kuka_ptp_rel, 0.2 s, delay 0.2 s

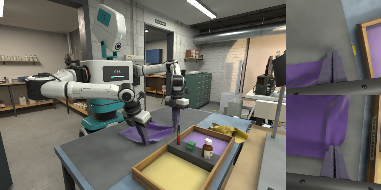R joints 84 42 -91 94 -79 67 -42, 491 -105 32, -1 40 -91, 100 0 -1, 2. L joints 100 24 -111 83 102 -75 -42, 516 118 30, 0 0 -100, 99 -14 0, 2. Torso joints 354. Base. Camera 892 -532 364, -68 70 -20, 72 70 -1

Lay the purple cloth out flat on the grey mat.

R: PTP_REL {A1 -0.07, A2 -0.14, A3 0.00, A4 -0.31, A5 0.03, A6 0.00, A7 -0.18}
R: GRIP(0.0)
L: PTP_REL {A1 -0.12, A2 -0.12, A3 0.01, A4 -0.27, A5 0.00, A6 0.01, A7 -0.13}
L: GRIP(0.0)
